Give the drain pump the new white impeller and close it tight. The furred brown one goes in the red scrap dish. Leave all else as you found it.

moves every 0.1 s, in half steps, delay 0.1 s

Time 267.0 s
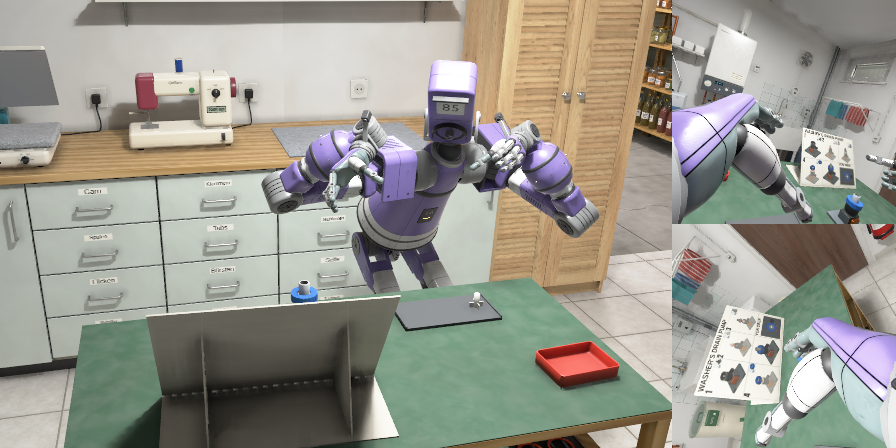C522 R516634625531526409409536480096t515488623i521606624m504606625r487607622e469659688 L596627658421541454473544586095t515512623i521394624m504394625r487393622e674679703

hold
R500496500 L500496500
R501486502e500486500 L499484503e490492497
R499470503e499472503 L499470503e482484498
R499458503e498460505 L499460503e484472502
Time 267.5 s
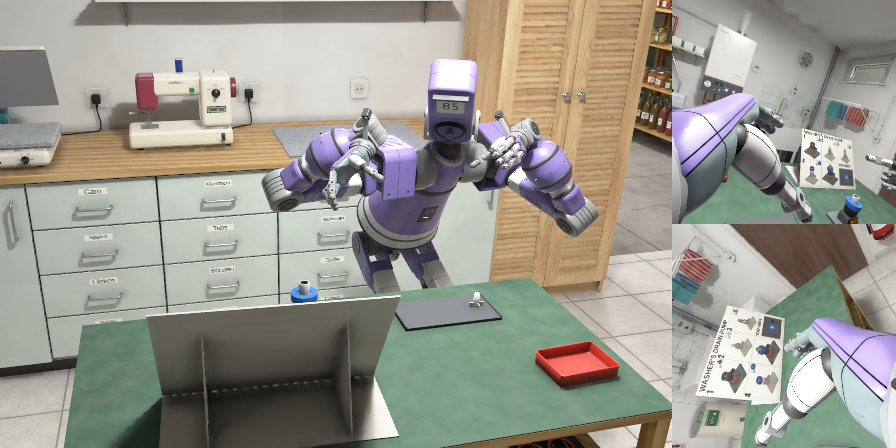C522 R516631625531526409409536480096t515488623i521606624m504606625r487607622e469657688 L596625659421541455473544586095t515512623i521394624m504394625r487393622e673678703

R498450501e498450505 L500452500e486462501
R500446500e498442505 L500446500e487456499
R500448500e497444508 L500448500e487456499
R500456500e497452508 L500456500e490462502
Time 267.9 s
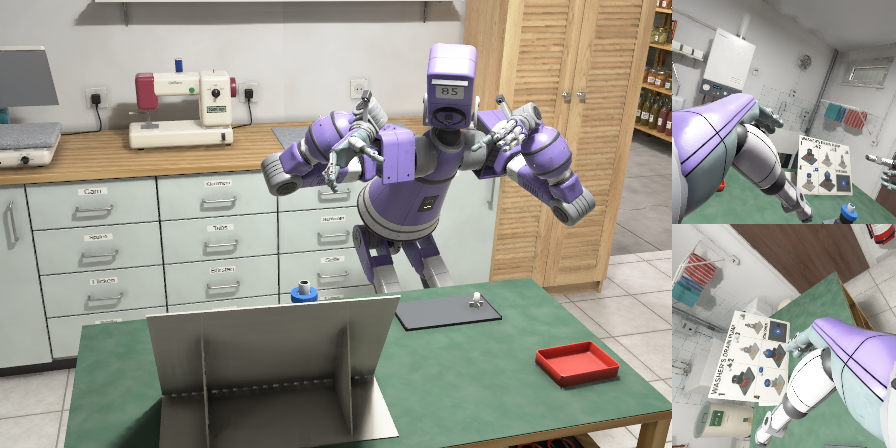C522 R515620625531526408409536480096t515488623i521606624m504606625r487607622e469646689 L596614659421541455473544586095t515512623i521394624m504394625r487393622e670670703

R500458500e498454505 L500456500497500499500e493464503
R500460500e498458505 L500460500e493466505
R500458500497500499500e498456505 L500460500e493464503
R500458500e498454507 L500458500e493462503
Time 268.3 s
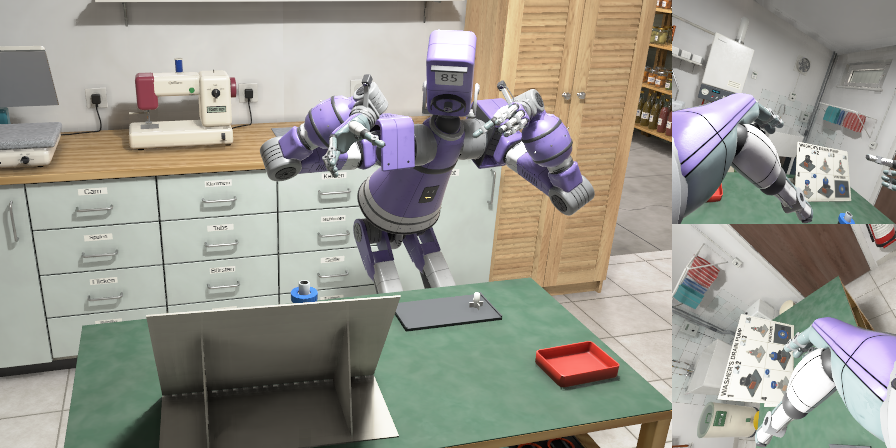C522 R515611625531526408409537480096t515488623i521606624m504606625r487607622e468636690 L596605659421541454474545585095t515512623i521394624m504394625r487393622e668662703

R500462500500500500500e498456505 L500462500e493464505
R500460500e498454505 L501460497e493464505
R500458500e498452505 L501460497e493464505
R502462499e498454505 L500462500e491466505
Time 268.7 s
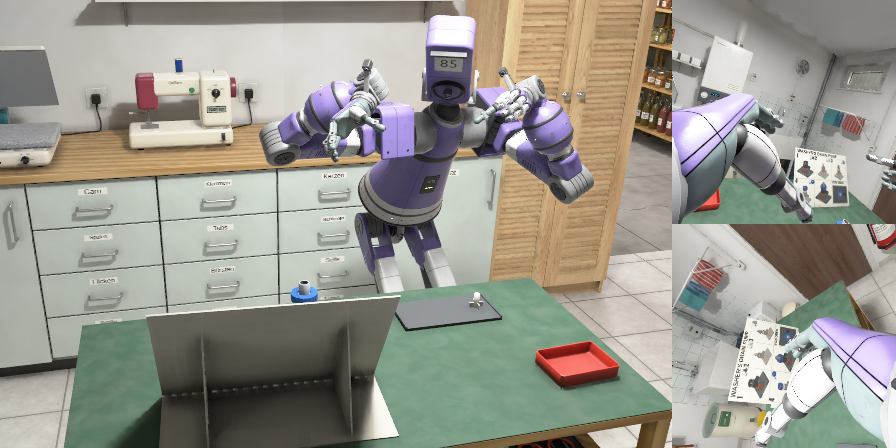C522 R515602625531526408409537480096t515488623i521606624m504606625r487607622e468626691 L596596659421541454474545585095t515512623i521394624m504394625r487393622e666654704

R501468497e498462505 L500470500501500502500e491472510
R501482497e499474503 L501482497e493484509
R501498497503500501500 L501496497502500499500e493498505
hold
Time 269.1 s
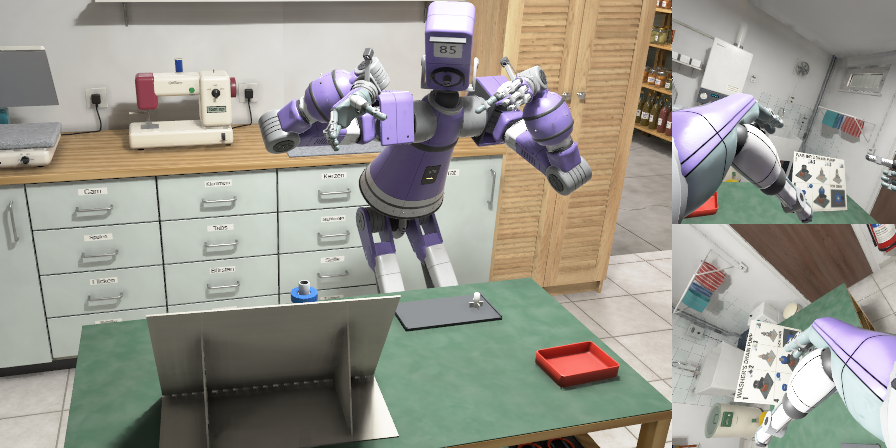C522 R516597625530526408409537480096t515488623i521606624m504606625r487607622e467618692 L596591658421541454473544586095t515512623i521394624m504394625r487393622e665649706

L500498500500500500500
hold
hold
hold
B502496497
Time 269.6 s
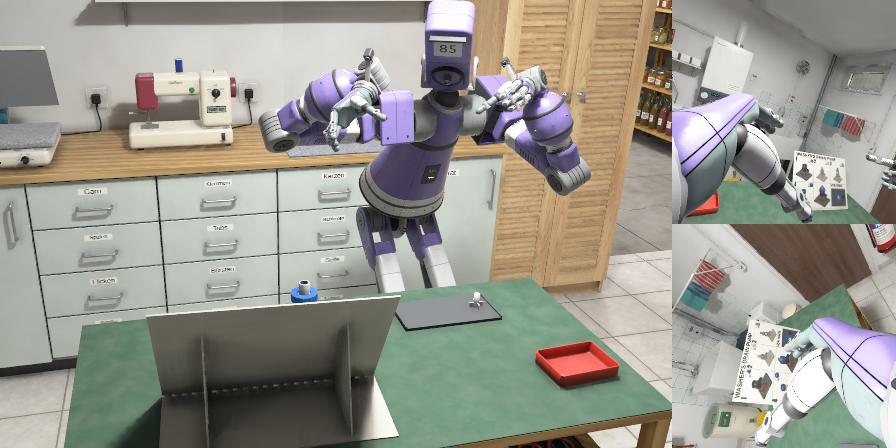C522 R516597624530527409409536480096t515488623i521606624m504606625r487607622e467618692 L596591658421541455473544586095t515512623i521394624m504394625r487393622e664649706

B505489492
B508482486
L494500496 B511477482
B514473479
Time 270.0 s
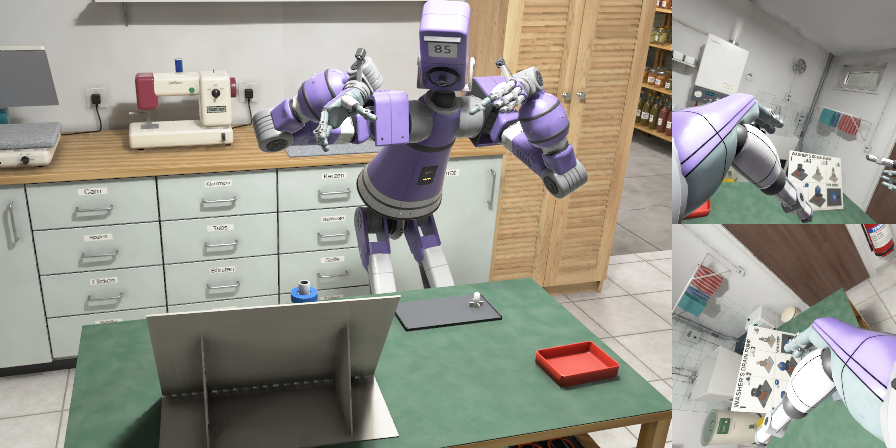C522 R508597622528527408408536483096t515488623i521606624m504606625r487607622e463618691 L589591654420541457476544587095t515512623i521394624m504394625r487393622e660649700

B515468476
B516465473
B517464472
B517465472
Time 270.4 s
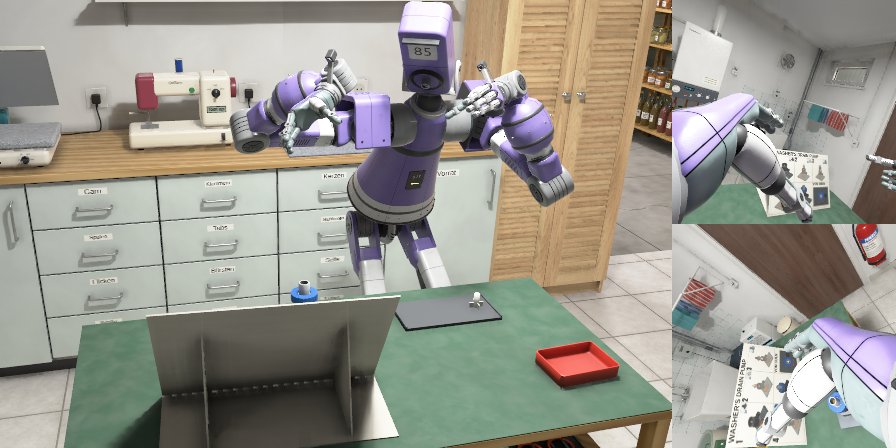C522 R487597616521527406407536490096t515488623i521606624m504606625r487607622e448618689 L571591641417541463482544588095t515512623i521394624m504394625r487393622e646649684

B516466474
B514469476
B513472479
B511477482
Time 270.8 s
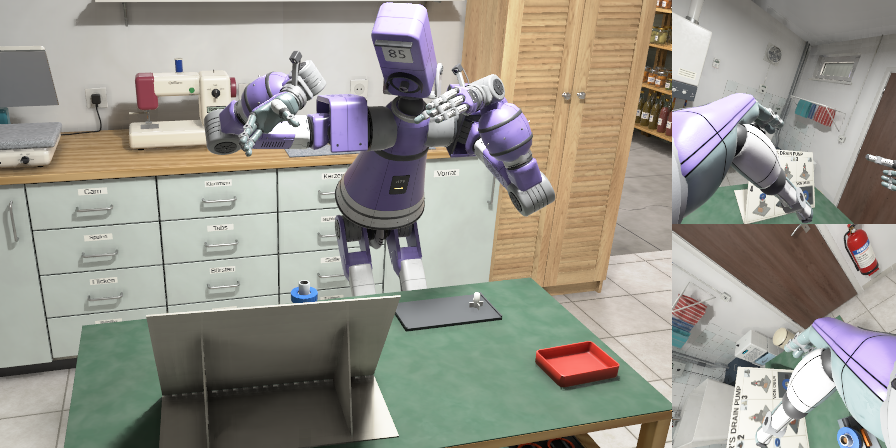C522 R466597611514527405407536497096t515488623i521606624m504606625r487607622e432618687 L551591630414541469489544589095t515512623i521394624m504394625r487393622e629649666

B508483487
B505490492
hold
hold
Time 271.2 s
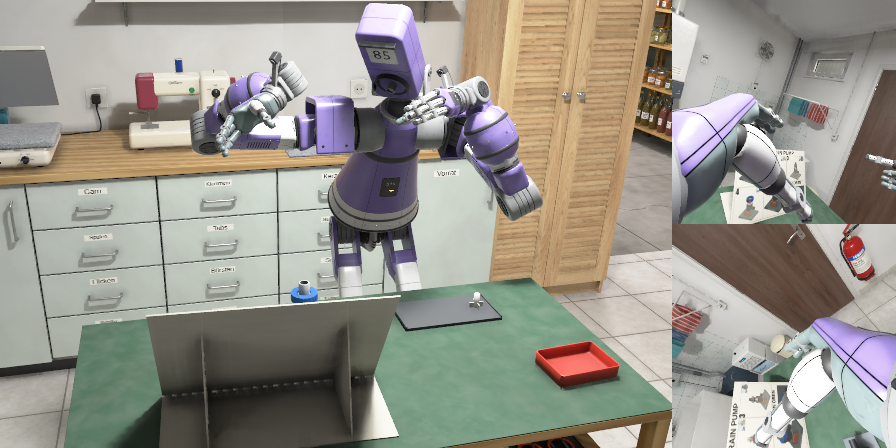C522 R455598609510527404407536500096t515488623i521606624m504606625r487607622e423618686 L541591625413541472492544590095t515512623i521394624m504394625r487393622e619649658

B500500500
hold
Ri501500500r500489501
Ri502500500m501500500r500458494
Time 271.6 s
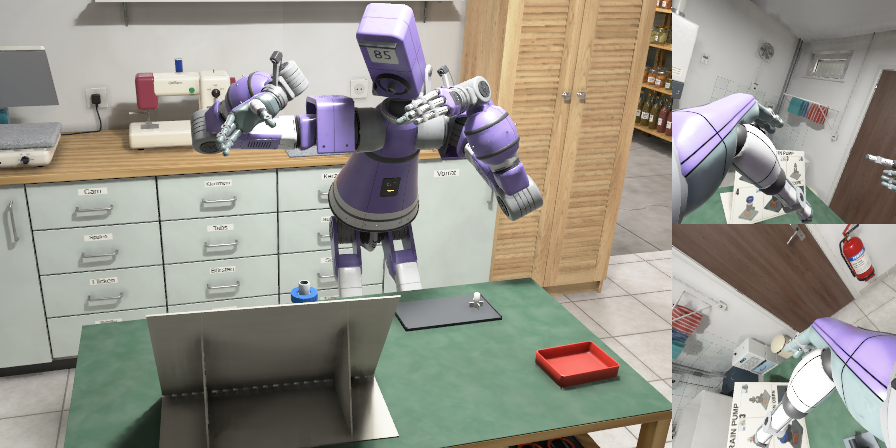C522 R456597610510527404407536500096t515488623i521606624m504606625r487607622e423618686 L542591626413541472492544590095t515512623i521394624m504394625r487393622e619649657

Rm502500500r502436467
Ri502500500r503448447
Rr502476456
Rr501496478
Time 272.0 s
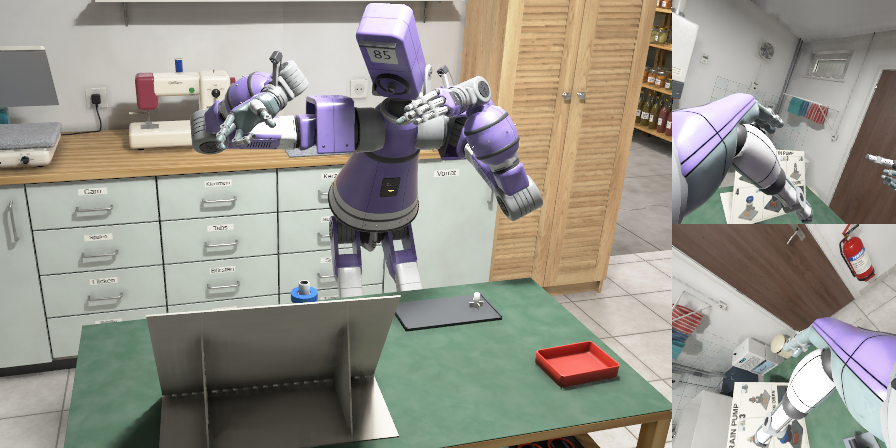C522 R456597610510527404407536500096t515488623i523605624m506606625r490540582e423618686 L542591626413541472492544590095t515512623i521394624m504394625r487393622e618649657

Rr500499493
Rr500500495
R507516495507498502500
R517540489521498505500
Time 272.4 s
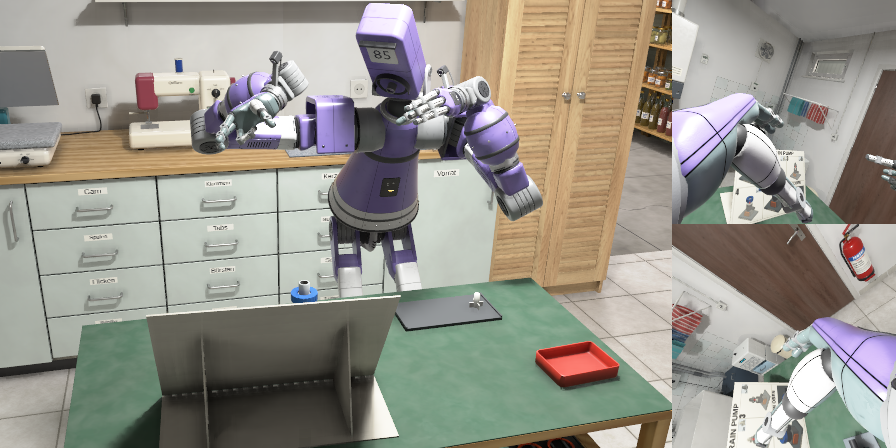C522 R456598609510527404407536500096t515488623i524605624m506606625r490540568e423618686 L542591626413541472492544590095t515512623i521394624m504394625r487393622e618649657

R524558484530498505500
R528564483534496506500
R528566483534494506500
R528568483535496508500
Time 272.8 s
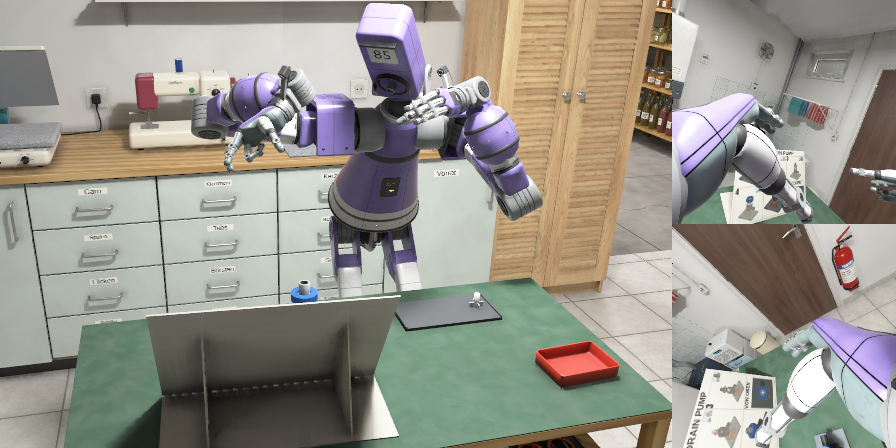C522 R461611606511548413405532505096t515488623i524605624m506606625r490540567e424609686 L542591626413541472492544590095t515512623i521394624m504394625r487393622e618649657

R529570480537496507500
R531568479537496507500
R529566480534496506500
R529566480534494506500
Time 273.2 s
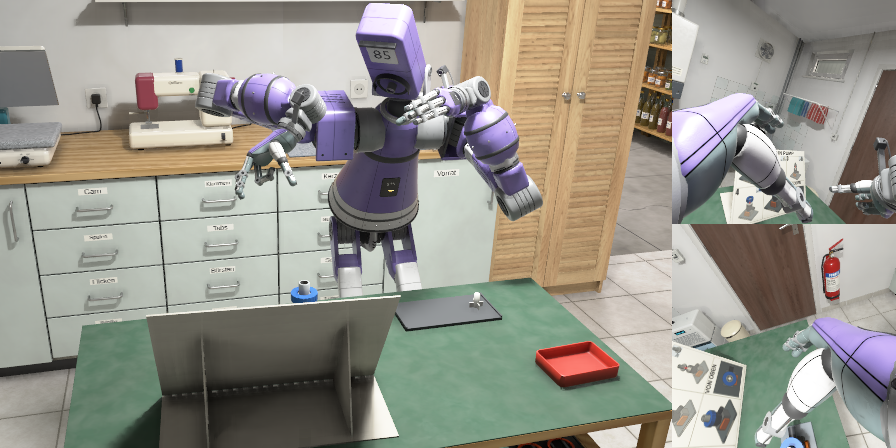C522 R467627603510569429404524511096t515488623i524605624m506606625r490540567e430593682 L542591626413541472492544590095t515512623i521394624m504394625r487393622e618649657

R529568480536494505500
R531570479537496507500e550470440
R531570479535496508500
R531572479535494508500
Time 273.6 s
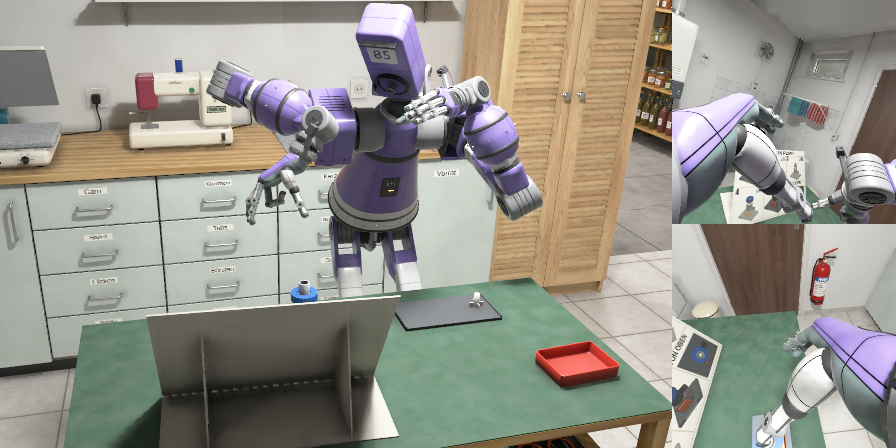C522 R474642599508586450402516513096t515488623i524605624m506606625r490540567e440584671 L542591626413541472492544590095t515512623i521394624m504394625r487393622e618649657

R528568478534494506500
R528570478536496505500
R530572478534496506500
R530572478535496508500e557540431
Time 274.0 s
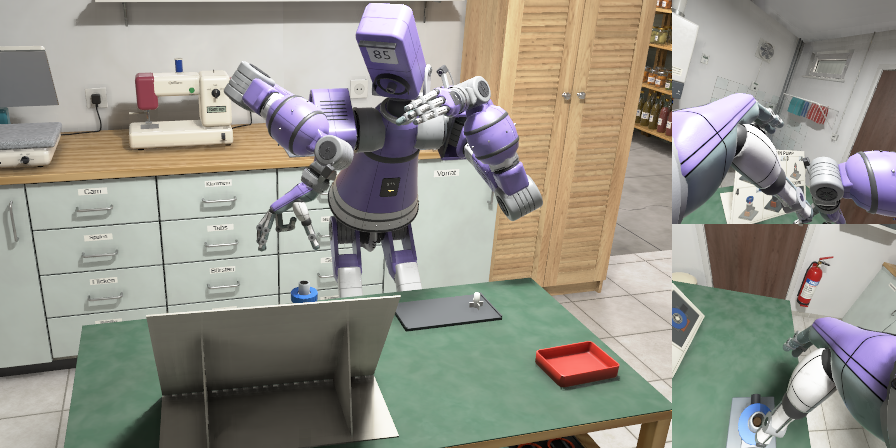C522 R480658595505597475401508513096t515488623i524605624m506606625r490540567e453583656 L542591626413541472492544590095t515512623i521394624m504394625r487393622e618649657

R529568480533496507500e548554436
R525564482530496505500e543558445
R518544486520496503500e529546463
R509520495509498501500
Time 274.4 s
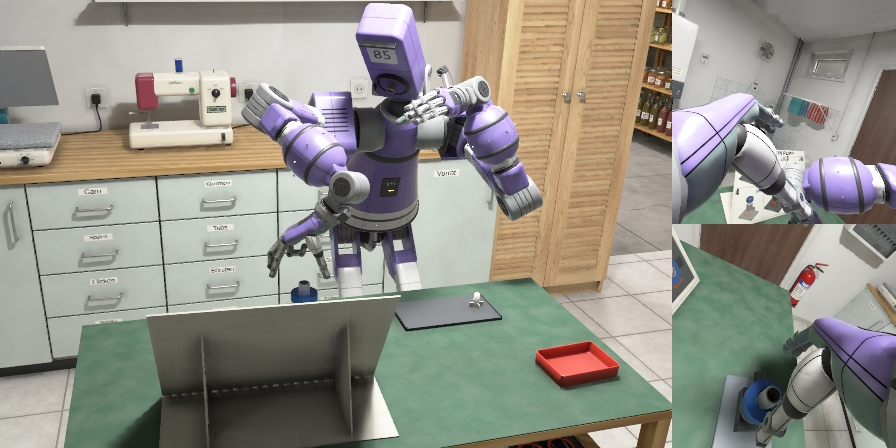C522 R485672592500600498401500511096t515488623i524605624m506606625r490540567e465592642 L542591626413541472492544590095t515512623i521394624m504394625r487393622e618649657

hold
hold
hold
hold
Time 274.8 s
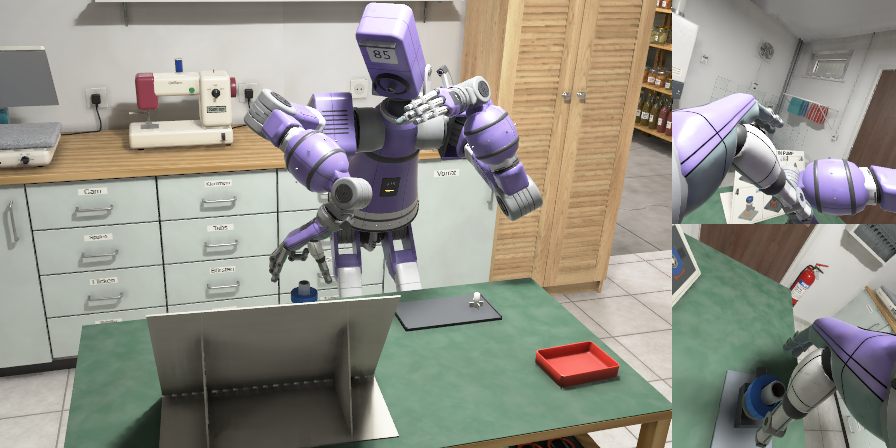C522 R486673592500600500401500511096t515488623i524605624m506606625r490540567e466595640 L542591626413541472492544590095t515512623i521394624m504394625r487393622e618649657

R503510501t500503501i500495501m500497500
R503520503t500507501i500492501m500492500
R504528505t500512501m500488500
R504532505t500512501i500495500m500488500e499524492
R503538503t500505500i500495500m500495500
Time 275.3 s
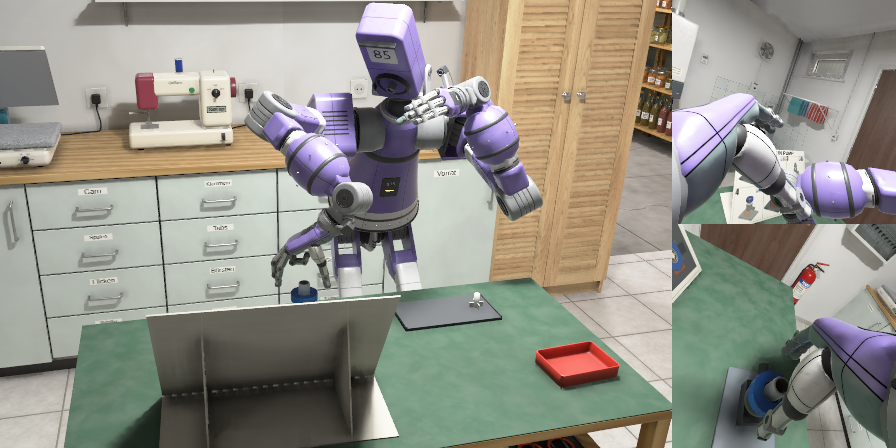C522 R487677592500600500401500511088t515495624i524598625m506599625r490540567e467597640 L542591626413541472492544590095t515512623i521394624m504394625r487393622e618649657

R503536501500508500500t500503500i500495500m500497500
R500522500500542500500i500499500
R500508500500580500500t500509501i500498501m500495500r500500498
R500500500500600500500t500502500i500499500m500499500r500500499e529534480
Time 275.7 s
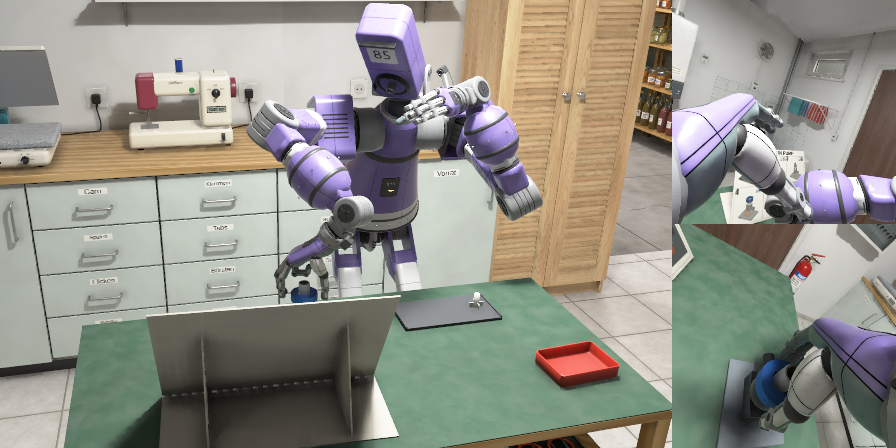C522 R487684593500600500403500523076t515501624i524593625m506592625r490540567e469602637 L542591626413541472492544590095t515512623i521394624m504394625r487393622e618649657

R501500502500604500500t500507500i500495500m500497500r500500498
R501500502500602500500t500497499i500502499m500501500r500500501
R502500499500602500500i500500499m500501500
R502502499500600500500t500495500i500501500
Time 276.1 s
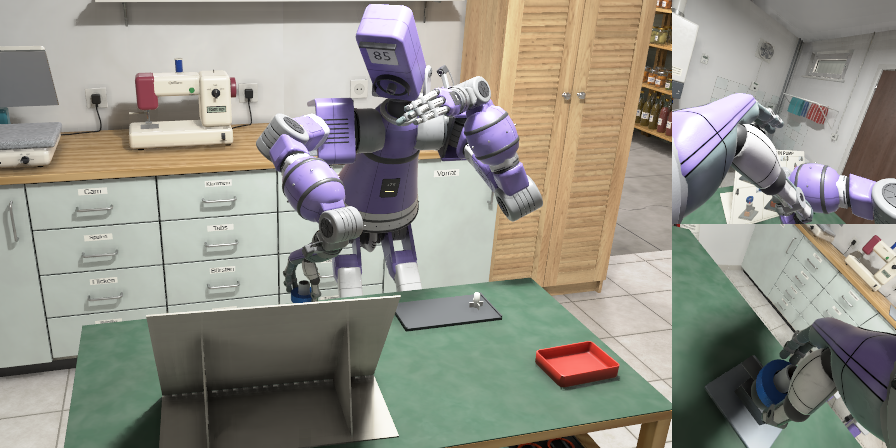C522 R487683593500600500445500583067t515507625i524590626m506590625r490540565e474609634 L542591626413541472492544590095t515512623i521394624m504394625r487393622e618649657

R500500500500600500500e478528504
R500500500499600498500
R498500501499604498500
R500500500500602500500
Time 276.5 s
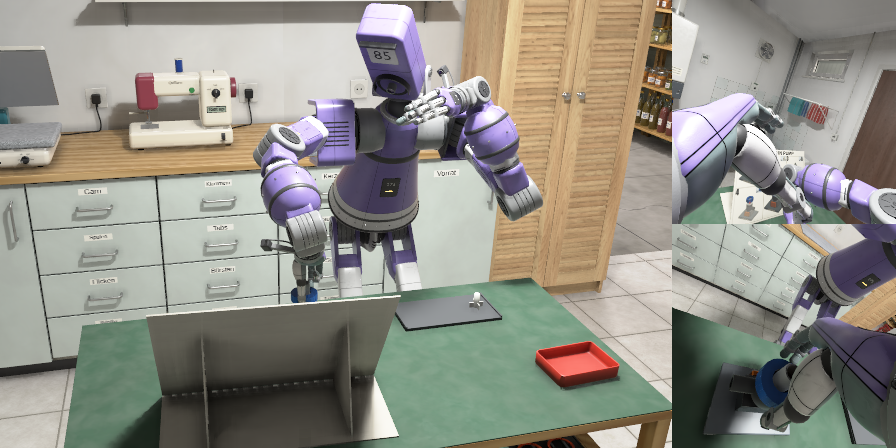C522 R488684593500600500517500599074t515502625i524591625m506591625r490540566e470614634 L542591626413541472492544590095t515512623i521394624m504394625r487393622e618649657

R500500500500600500500
R500500500500600500500e417492552
R500500500499604498500t500502500i500498500m500497500
R500500500497602499500t500504500i500495500m500495500
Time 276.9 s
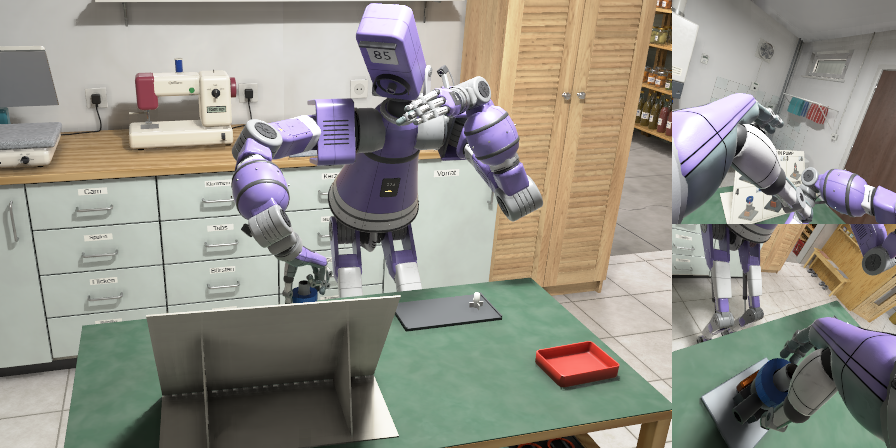C522 R488684593499600501580501560074t515502625i524591626m506591625r490540566e456613642 L542591626413541472492544590095t515512623i521394624m504394625r487393622e618649657

R500500500497602499500t500507500i500493500m500493500
R501498502497602499500t500511500i500489500m500489500
R501500502499596498500t500511500i500490500m500495500e444488567
R503502501499560498500i500495500m500495500
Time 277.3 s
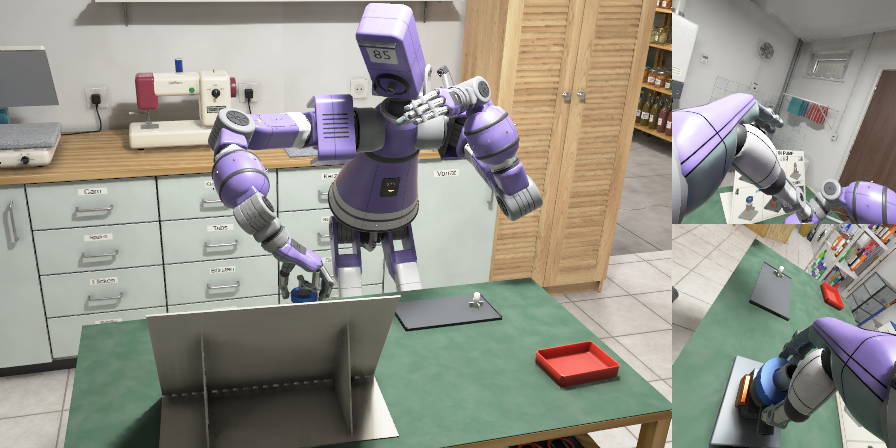C522 R487684593499600501599501489060t515509625i524584626m506583625r490540566e440609656 L542591626413541472492544590095t515512623i521394624m504394625r487393622e618649657

R503504501497514499500t501501500i500499500m500498500
R500504500498458501500t503509499i499496499m500494499r500500498
R500504500500416500500t503517498i499492499m500492498r500500497
R501502502500396500500t501519498i499490499m500490498
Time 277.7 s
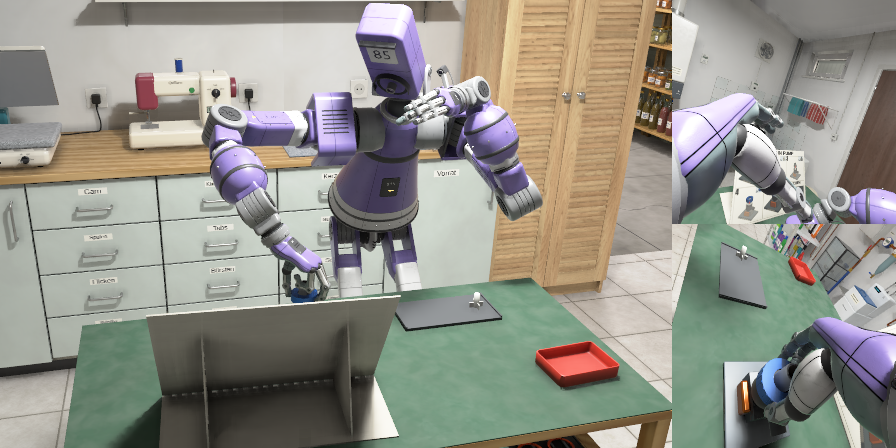C522 R487684593499600500597501475054t515512625i524581625m506580625r490540566e438609659 L542591626413541472492544590095t515512623i521394624m504394625r487393622e618649657

R501500502500392500500t500521497i499488499m500488498r500500497e569518428
R501500502500392500500t500520497r500500497
R501498502500394500500
R501498502501394502500r500500497
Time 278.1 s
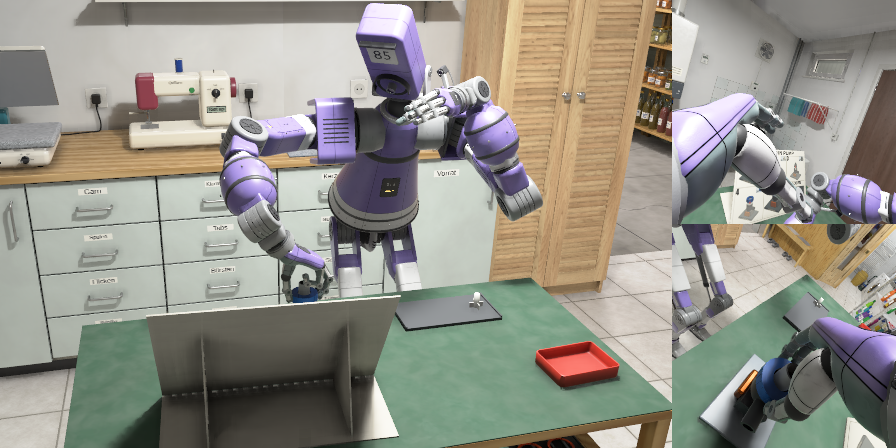C522 R488684593500600500587500550051t516513625i524580625m505579625r490541562e452613644 L542591626413541472492544590095t515512623i521394624m504394625r487393622e618649657

R499500503501392502500
R498500501501394502500m501489497r500501497
R498500501501394502500e551498482
R498500501499396503500
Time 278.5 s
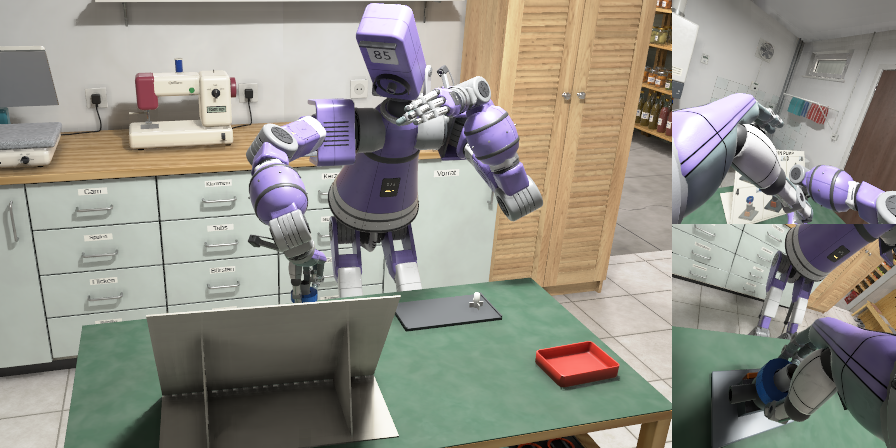C522 R488684593501600500526500597051t515513625i524579625m505579626r490541559e469614635 L542591626413541472492544590095t515512623i521394624m504394625r487393622e618649657

R498500501498394501500r500501498
R497498499500396500500
R497498499500394500500e498466505
R497500499498394501500
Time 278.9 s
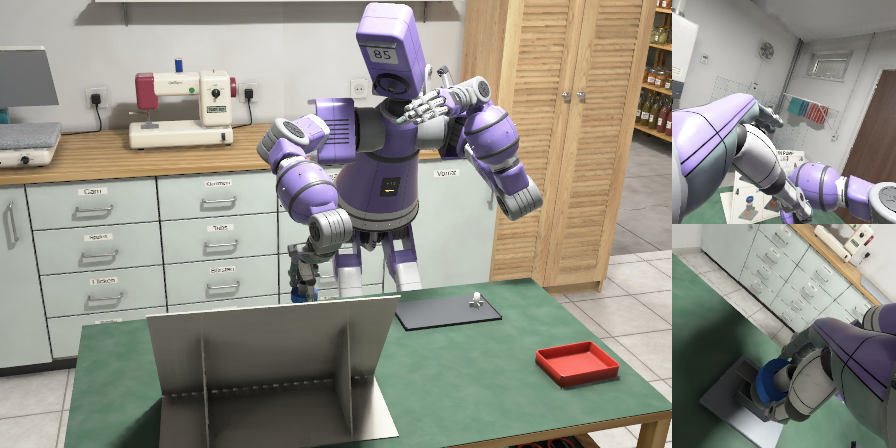C522 R487684593500600500450500587051t515512624i524579625m506578625r490542556e474609634 L542591626413541472492544590095t515512623i521394624m504394625r487393622e618649657

R497498499498396501500e474466516
R499498496500394500500
R499500496500396500500e458476525
R499498498500396500500
